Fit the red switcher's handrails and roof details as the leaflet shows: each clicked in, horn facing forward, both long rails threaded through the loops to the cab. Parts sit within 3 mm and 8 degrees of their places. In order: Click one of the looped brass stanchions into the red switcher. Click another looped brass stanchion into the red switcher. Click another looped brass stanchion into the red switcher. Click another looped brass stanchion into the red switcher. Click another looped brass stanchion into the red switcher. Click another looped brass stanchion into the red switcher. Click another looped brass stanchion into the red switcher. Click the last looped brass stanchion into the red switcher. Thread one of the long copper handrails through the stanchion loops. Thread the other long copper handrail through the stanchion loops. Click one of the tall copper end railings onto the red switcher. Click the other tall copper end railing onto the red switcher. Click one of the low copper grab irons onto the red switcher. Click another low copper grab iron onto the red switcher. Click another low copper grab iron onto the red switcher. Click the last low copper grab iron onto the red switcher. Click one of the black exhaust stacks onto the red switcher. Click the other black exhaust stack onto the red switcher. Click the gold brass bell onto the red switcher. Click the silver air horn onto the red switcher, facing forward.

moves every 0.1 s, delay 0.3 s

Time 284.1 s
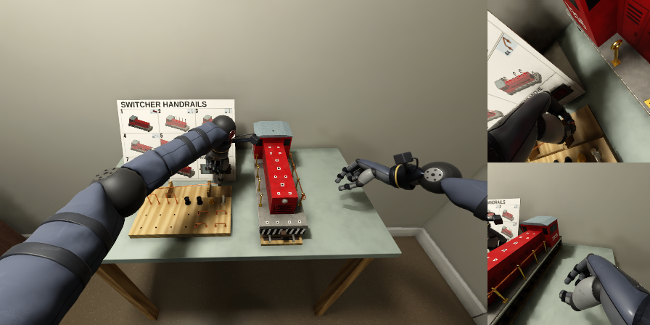C541 R574616358436577503498494600004t515532625i516560625m506543574r490540566l479539559e633568258 L478632376490587452520455413000t515459624i517448626m506456567r490460560l479460554e440574312

L500498499505501500500t501490497
L499497498507501500500m500499498r500499498l500499499e483499500
L499496498507500499500
L500493498508500499500
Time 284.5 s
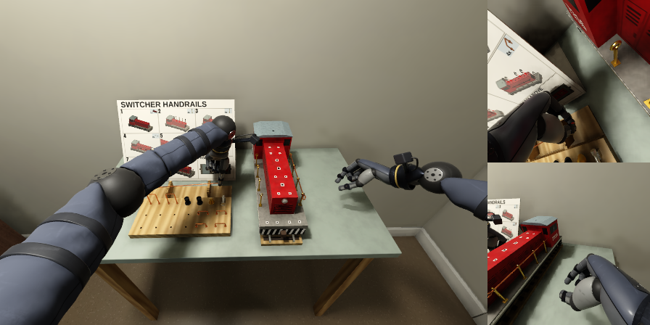C541 R574616358436577503498494600004t515532625i516560625m506543574r490540566l479539559e632568258 L478632376489589455519458411000t515459624i517449625m506456564r490459558l478459552e438574312

L500493498509500499500i501509497r499499499l500500499
L499492498510500498500
L498492497510500497500
L499494498507500498500
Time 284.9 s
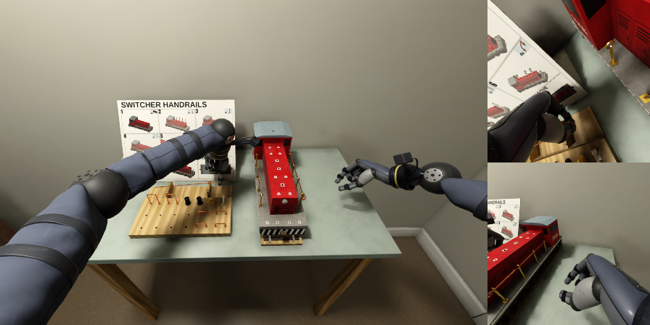C541 R574616358436577503498494600004t515532625i516560625m506543574r490540566l479539559e632568258 L477630376490594469519471406000t515458624i517448625m506455563r490458556l478458551e430574311

hold
hold
hold
L499495499505500499500
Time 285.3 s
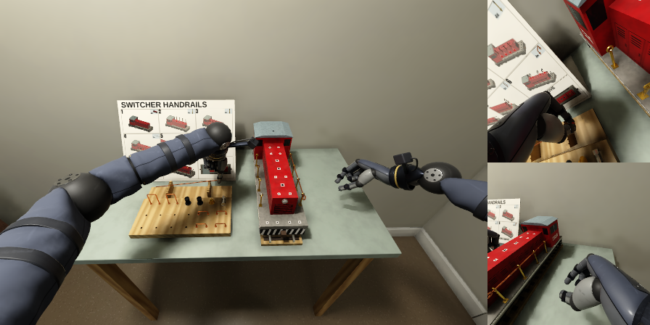C541 R574616358436577503498494600004t515532625i516560625m506543574r490540566l479539559e633568258 L477628376492597477518478404000t515458624i517449625m506455563r490458556l478458551e424575310

L497490498510499498500
L496489497513498498500
L497489497514498498500
L497489497514498497500e481499494
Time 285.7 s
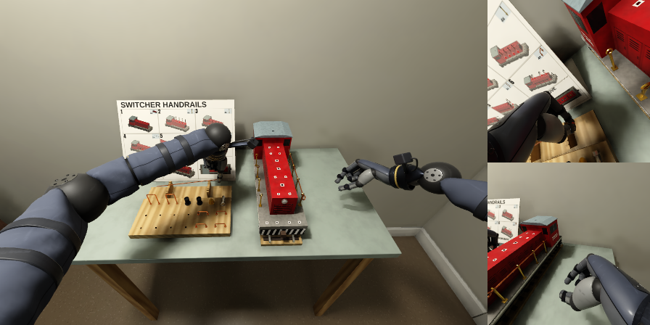C541 R574616358436577503498494600004t515532625i516560625m506543574r490540566l479539559e633568258 L477625376494599486519487403000t515458624i517449625m506455563r490458556l478458551e420575309

L497488496514497497500
L496488496515496497500
L496488496515495496500
L495489496515495496500
